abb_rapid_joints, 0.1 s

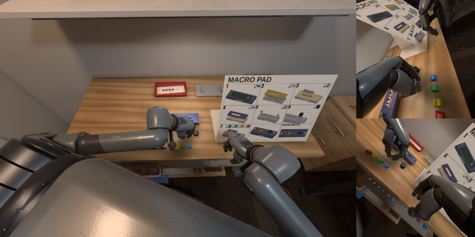R joints -5 45 -42 143 13 -75 28, 370 -100 53, -5 -3 -100, 85 52 -5, 31, tips 17 23 123, 26 71 125, 6 71 125, -13 40 67. L joints 2 56 -47 138 20 -58 29, 394 102 29, 0 0 -100, -78 63 0, 7, tips 17 -35 124, 25 -58 125, 6 -57 125, -13 -41 58. Torso joints 633. Head 22 56. Camera 116 27 596, 52 21 -83, 37 -93 0
T_ROB_R: MoveAbsJ [-5.1,44.6,-41.7,143.4,12.8,-74.7,28.5], vmax, fine, tool0;
T_ROB_R: g_MoveTo 31.3;
T_ROB_R: Set_thumb [16.7,22.8,123.4];
T_ROB_R: Set_index [25.7,70.6,124.6];
T_ROB_R: Set_middle [5.6,70.6,124.5];
T_ROB_R: Set_ring [-13.1,40.5,66.9];
T_ROB_L: MoveAbsJ [2.4,56.2,-46.5,138.0,19.7,-58.2,29.3], vmax, fine, tool0;
T_ROB_L: g_MoveTo 6.5;
T_ROB_L: Set_thumb [17.0,-34.5,123.8];
T_ROB_L: Set_index [24.5,-58.2,124.5];
T_ROB_L: Set_middle [5.6,-56.8,124.9];
T_ROB_L: Set_ring [-13.4,-40.9,57.9];
Set_torso [633.1];
Set_head [21.9,56.0];

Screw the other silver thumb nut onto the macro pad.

T_ROB_R: g_MoveTo 31.2;
T_ROB_R: Set_thumb [16.8,23.4,123.9];
T_ROB_R: Set_index [25.7,70.2,124.6];
T_ROB_R: Set_middle [5.6,70.2,124.7];
T_ROB_R: Set_ring [-13.2,39.7,66.4];
T_ROB_L: MoveAbsJ [4.3,56.7,-45.3,139.6,22.3,-60.5,29.5], vmax, fine, tool0;
T_ROB_L: g_MoveTo 0.0;
T_ROB_L: Set_thumb [17.0,-43.5,120.8];
T_ROB_L: Set_index [24.5,-53.2,123.5];
T_ROB_L: Set_middle [5.6,-51.9,122.8];
T_ROB_L: Set_ring [-13.2,-41.2,57.6];
